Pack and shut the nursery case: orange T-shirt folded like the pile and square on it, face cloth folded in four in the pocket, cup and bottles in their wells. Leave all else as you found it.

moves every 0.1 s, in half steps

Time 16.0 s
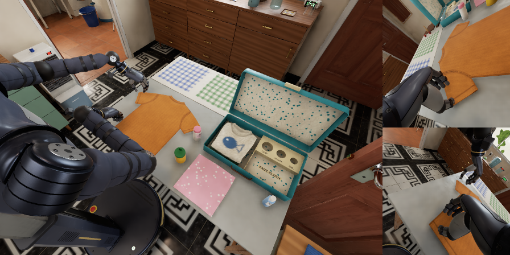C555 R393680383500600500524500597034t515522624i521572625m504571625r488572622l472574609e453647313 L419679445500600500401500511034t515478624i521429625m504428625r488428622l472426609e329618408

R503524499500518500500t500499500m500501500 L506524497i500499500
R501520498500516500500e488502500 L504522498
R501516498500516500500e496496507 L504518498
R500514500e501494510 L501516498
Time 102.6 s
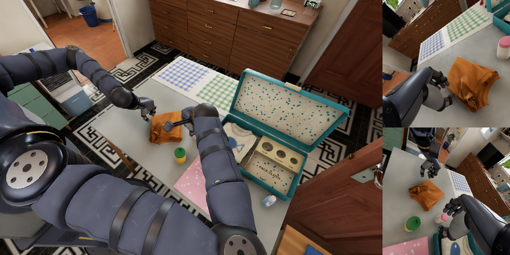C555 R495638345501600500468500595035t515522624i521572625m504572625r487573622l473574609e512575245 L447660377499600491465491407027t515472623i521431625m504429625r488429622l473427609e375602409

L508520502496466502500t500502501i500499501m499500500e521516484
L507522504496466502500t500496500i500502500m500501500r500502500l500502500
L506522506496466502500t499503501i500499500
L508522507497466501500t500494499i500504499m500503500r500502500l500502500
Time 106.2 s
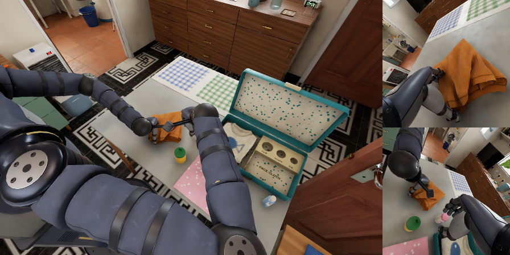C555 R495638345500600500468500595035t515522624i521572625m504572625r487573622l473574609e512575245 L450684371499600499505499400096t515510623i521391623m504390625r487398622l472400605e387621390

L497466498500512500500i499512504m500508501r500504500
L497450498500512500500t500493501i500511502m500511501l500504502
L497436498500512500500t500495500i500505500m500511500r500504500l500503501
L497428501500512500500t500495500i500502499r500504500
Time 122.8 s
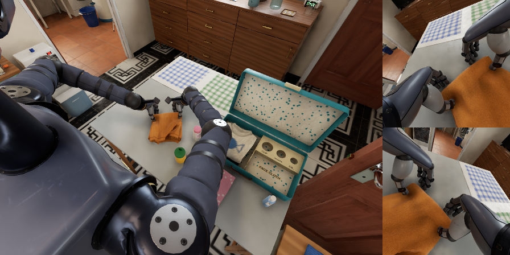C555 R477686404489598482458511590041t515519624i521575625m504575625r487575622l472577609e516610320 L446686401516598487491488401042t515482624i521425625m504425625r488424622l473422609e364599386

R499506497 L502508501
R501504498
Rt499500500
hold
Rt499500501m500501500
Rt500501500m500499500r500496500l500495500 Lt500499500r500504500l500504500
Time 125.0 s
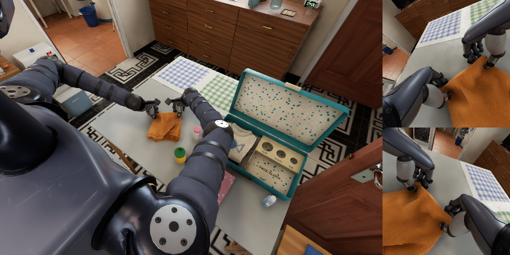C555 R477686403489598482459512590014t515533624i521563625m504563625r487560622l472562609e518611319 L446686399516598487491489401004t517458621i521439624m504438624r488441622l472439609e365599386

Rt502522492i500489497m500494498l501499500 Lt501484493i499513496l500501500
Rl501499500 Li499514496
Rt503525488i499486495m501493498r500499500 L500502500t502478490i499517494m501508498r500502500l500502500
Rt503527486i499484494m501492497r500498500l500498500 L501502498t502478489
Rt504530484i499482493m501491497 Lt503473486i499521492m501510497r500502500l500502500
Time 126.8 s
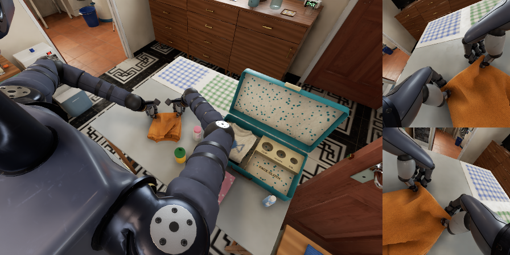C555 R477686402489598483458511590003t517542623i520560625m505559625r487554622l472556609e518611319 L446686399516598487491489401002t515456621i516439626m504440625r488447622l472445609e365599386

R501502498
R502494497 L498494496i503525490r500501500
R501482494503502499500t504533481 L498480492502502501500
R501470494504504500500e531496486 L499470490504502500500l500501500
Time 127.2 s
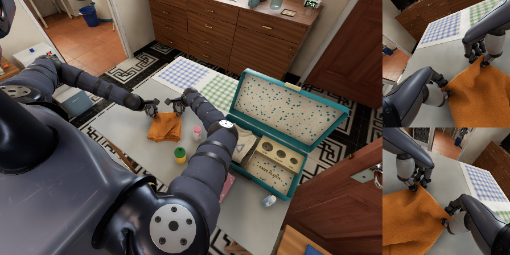C555 R477685402489598483459511591003t516542623i520560625m505559625r487554622l472556609e521610318 L446685398516598488490489401002t517457622i520440626m505441626r488447622l472445609e364598386

R502462492506502501500e535490488 L501462491506502501500t502476488i500520492m500511495
R503460490504502500500i500478491e534484490 L500460493506502501500t501484493i500516494m499508496
R504460493504502500500e530482492 L500462496504502500500t500488495i500514495m499507497
R501462494503502502500e527482493 L503464495504502500500
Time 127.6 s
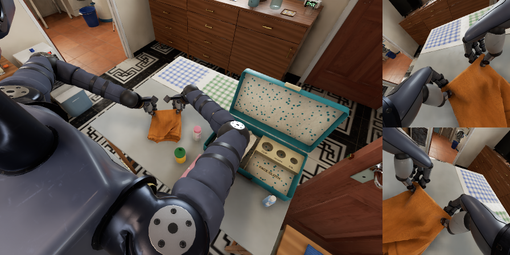C555 R477675400488599488461507592003t517541623i522560625m505559625r487554622l472556609e528607316 L446675397515598492489494401003t517458622i521440626m504441626r488448622l472446609e362595386

R501460494503502502500 L503462495504502500500t500487495
R503456490504502500500m500488495r500499500 L506458494503504502500
R503452490504504500500 L507456492503504502500e500480504
R505452491503504502500l500499500 L508452493504504500500e500478504
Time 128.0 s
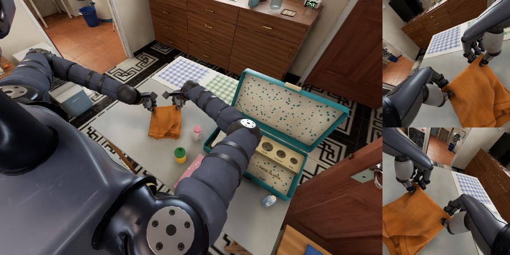C555 R478667399488599491463504593003t517541623i523560625m504559625r487554622l472556609e534602314 L447668396514599494487496401003t517458623i521440626m503441626r488448622l472446609e361592387

R505452491503504502500 L507452492504504500500e498480503
R505450491504504500500 L506450494504504500500
R504446493504504500500 L507448495504504500500
R507446492504502500500 L507446495504504500500
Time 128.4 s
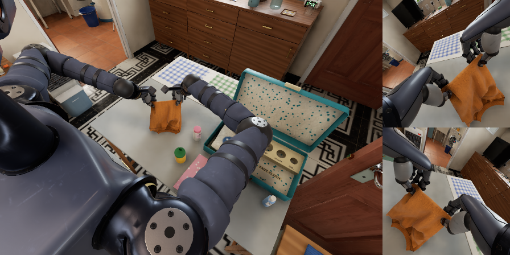C555 R479655397487599495466500594003t517541623i523560625m504559625r487554622l472555609e540597312 L449655394514599498483500401003t517458623i521440626m503441626r488448622l472446609e361588387

R510448490504502500500 L509446496504504500500
R511450488504504500500 L511448497504504500500
R512448491503504502500e523466488 L514448496504504500500
R512448491502504501500e519466490 L514450496503506502500
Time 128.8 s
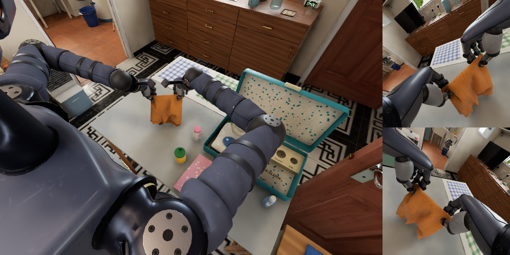C555 R482644395486599499468496595003t517542623i523560625m504559625r487554622l472555609e545591309 L451644394514599501480503402003t517458623i521440626m503441626r488448622l472446609e361585388

R514450492500508500500 L514452499502506501500
R516452493500510500500 L515454502500508500500
R521454496500510500500 L519454507500510500500
R522454499500508500500 L523454509500510500500e510474506
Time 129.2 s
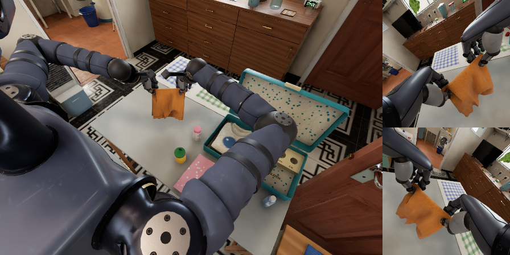C555 R485633394486599500475496597003t517542623i523560625m504559625r487554622l472555609e548586307 L455634395514599500474504403003t517458623i521440626m503441626r488448622l472446609e363581389

R522456501500508500500 L526452511500510500500
R528458500498508499500 L528452512500510500500
R532456500500510500500 L529454514500508500500
R534454501500510500500 L530454515500508500500
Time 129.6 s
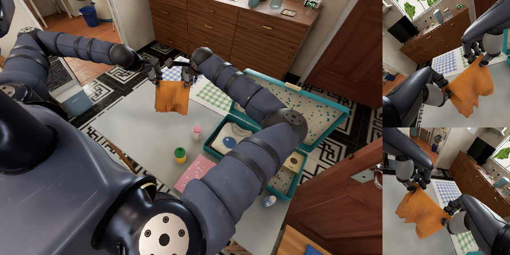C555 R492624394486599501482496598003t517542623i523560625m504559625r487554622l472555609e551581305 L461624398513599499468503405003t517458623i521440626m503441626r488448622l472446609e366576390

R531454502500510500500 L533456515500510500500
R521468500 L525468510
hold
L502498501501500498500
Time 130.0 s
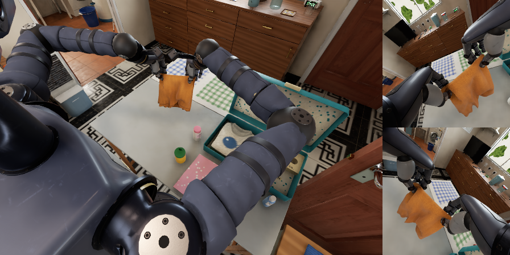C555 R495618394486599502485496599003t516542623i523560625m504559625r487554622l472555609e552578304 L465618399513599498464503407003t517458623i521440626m503441626r488448622l472446609e370574392

hold
R500500500
hold
hold
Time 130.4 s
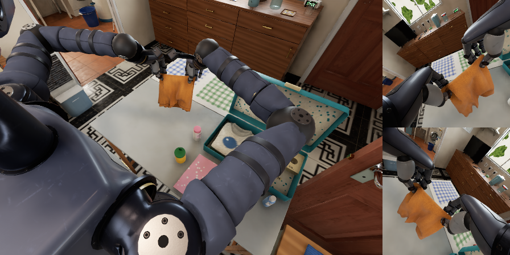C555 R495618394486599502485496599003t516542623i523560625m504559625r487554622l472555609e552578304 L465618399514599499464504407003t517458623i521440626m503441626r488448622l472446609e369574392

R501500498 L501500498
hold
hold
hold
hold
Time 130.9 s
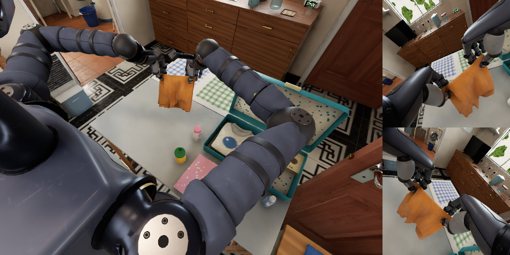C555 R495619394486599502485496599003t516542623i523560625m504559625r487554622l472555609e552578304 L465618399514599499464504407003t517458623i521440626m503441626r488448622l472446609e370574392

hold
hold
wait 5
R520498489503504499500 L518496492503504499500
R540496479504508500500e528490468 L540492486504508500500
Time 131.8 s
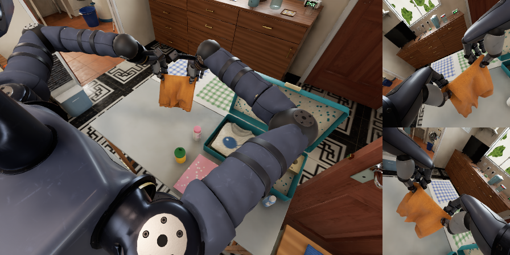C555 R498618393487599503487495599003t516542623i523560625m504559625r487554622l472555609e553578302 L468618398514599500463505407003t517458623i521440626m503441626r488448622l472446609e371574392

R551494476505510499500e529492461 L551492483505510499500e549490512
R552492474505510499500e528500460 L550494485505510499500
R546492476507510500500e529498459 L546496488505510499500
R544496477505510499500 L545500487505510499500
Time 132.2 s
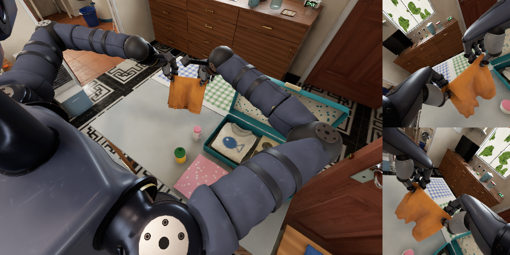C555 R509617388488599509494490599003t516542623i523560625m504559625r487554622l472555609e560577293 L478617395515599502456509411003t517458623i521440626m503441626r488448622l472446609e381573395

R544494479505508499500 L545496489508508498500
R549494480505508499500 L550496490508508498500
R552498477505508499500 L555502485505510499500e548496505
R552496477505510499500 L556502484505510499500
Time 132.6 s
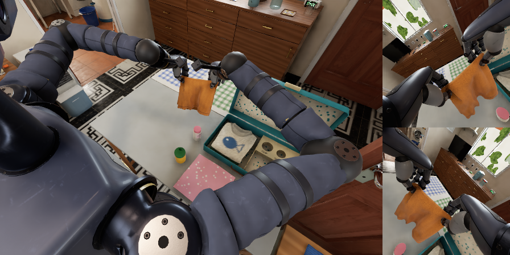C555 R519616384490599514500486599003t516542623i523560625m504559625r487554622l472555609e564577284 L490617393516599506450513415003t517458623i521440626m503441626r488448622l472446609e391573396

R548498477505510499500 L552500486505508499500t500484494m501507497
R546500476505510499500 L551498488506508497500t500486494
R548502477506510497500 L554498487509510496500t500487495
R552504474508510498500 L556500486509510496500
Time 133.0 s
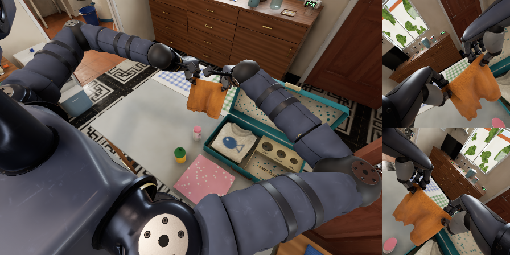C555 R529616379492598518507482598003t516542622i523560625m504560626r487554622l472555609e568578275 L500617391518598510445518418002t518458623i521440626m504441626r488448622l472446609e402573396

R556506475509510496500 L559502486507510495500e552498493
R561506475509510496500 L562500485507510495500m500506497
R559504474507510495500 L562502485509510496500t500485494m500507497
R557502473507510495500 L561506487509510496500t500481491i499516494m501508496
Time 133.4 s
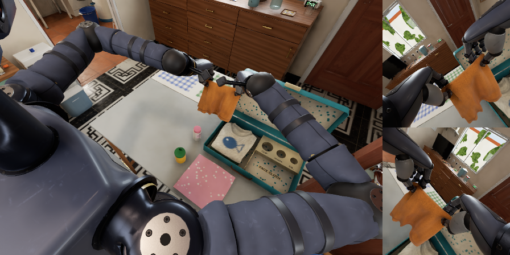C555 R543617373497597526514475596003t516542622i523560626m504560626r487554622l472555609e570580264 L515617387522597515439525425002t518458623i521440626m503441626r488448622l472446609e413574394

R555504476509510496500t505533481 L561506487509510496500t501477489i499519493m501509496
R556504479509510496500e504502456 L559506486509510496500t501474487i499521492m501510496
R555504481509510496500e503500458 L557508489508510493500t502471484i499523490m500511494
R551504483508510498500 L554508494508510493500t503468481i499525489m501513494r500501500
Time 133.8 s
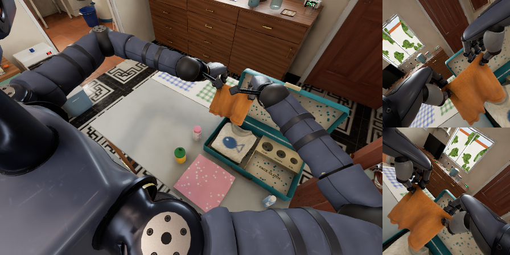C555 R554618370501595532520469593003t516542622i523560626m504560626r487554622l472555609e571581254 L527619385525595518435531430001t517457622i519440626m504442626r488448622l472446609e423576391

R543506486506510497500 L548508498509510496500t503468481l500501500e532502489
R538506490507510495500 L542508499509510496500
R535508492507508495500 L538506499507508495500
R534510494506506497500 L533512498505506496500
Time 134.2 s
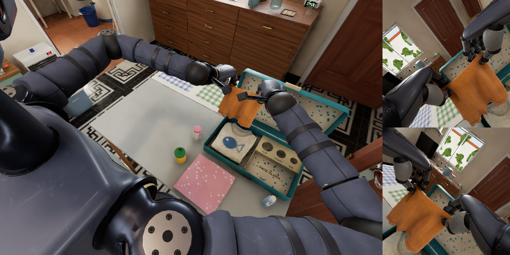C555 R564620367507593537525463589003t515542622i523560626m504560626r487555622l472555609e571583249 L538621385530593523431537438001t519457622i523440626m505441626r488449622l472447609e430577389

R532514493506504497500 L533514498505504496500t501470484i497524490
R532518493505504496500 L532518497506504494500t499477489i497520492m500510495
R530520492505506496500 L529518498506506494500t499485494i500516495m500508497
R527518493506506497500 L528518500506506497500t500483493i503518494m500508496r500501500
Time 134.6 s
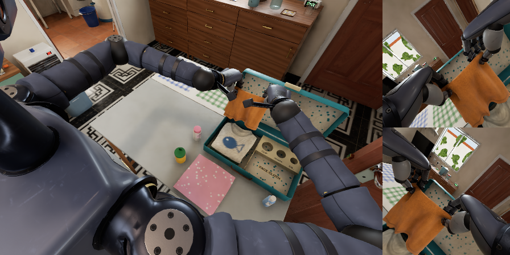C555 R571624366510591540527459587003t515542622i523560626m504560626r487555622l472555609e571586246 L545624385534591525430542442002t519457623i521440627m505441626r488449622l472447609e435581386

R523520497506504497500 L526520503506504497500t500479490i499520492m500510495
R521524500505504496500 L525524505505504496500t500479491i499519493m500510496l500501500
R520526502505506496500 L524524507505504496500t499484493i499516494m500508496e512512491
R517526503506506497500 L519524507505504496500
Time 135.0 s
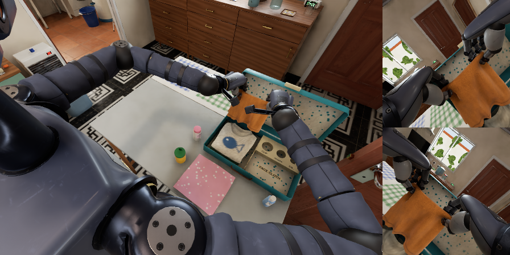C555 R575628366514589543529455585003t515542622i523560626m504560626r487555622l472555609e571589245 L550629386536589527430545445002t519458623i522440627m504442626r488450622l472448609e438584384

R508516502 L512516503t499485494
Lt499485494i499515495m501507497
R500498500501500498500
L498498499501500498500
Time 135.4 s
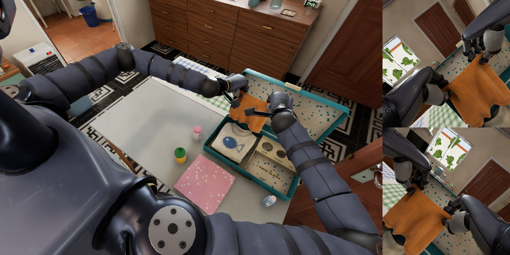C555 R576630366516588545529453583003t515542622i523560626m504560626r487555622l472555609e570591245 L551631386538588528430547447002t518458623i521440627m504442626r488450622l472448609e439585383

hold
hold
hold
hold
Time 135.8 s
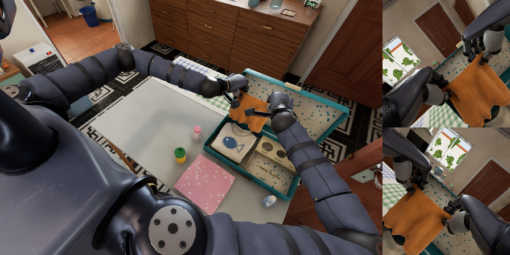C555 R576630366516588545529453583003t515542622i523560626m504560626r487555622l472555609e570591245 L551631386538588528430547447002t518458623i521440627m504442626r488450622l472448609e439586383

R497498501 L497498501
hold
hold
L499500502
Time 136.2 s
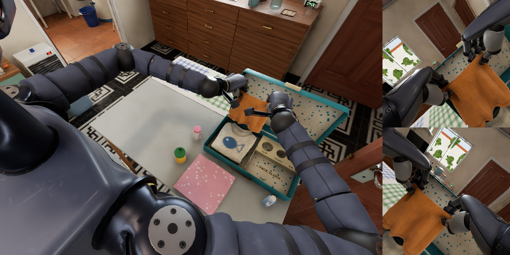C555 R576630367516588545529453583003t515542622i523560626m504560626r487555622l472555609e570591245 L551631386538588528430547447002t518458623i521440627m504442626r488450622l472448609e439586383

hold
hold
hold
hold
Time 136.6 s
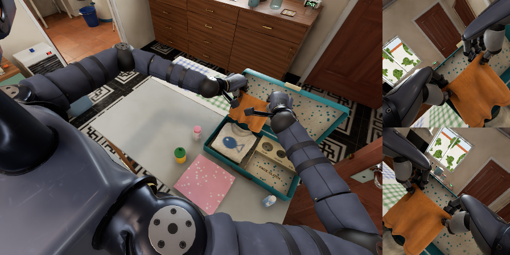C555 R576630367516588545529453583003t515542622i523560626m504560626r487555622l472555609e570591245 L551631386538588528430547447002t518458623i521440627m504442626r488450622l472448609e439586383

hold
hold
hold
hold
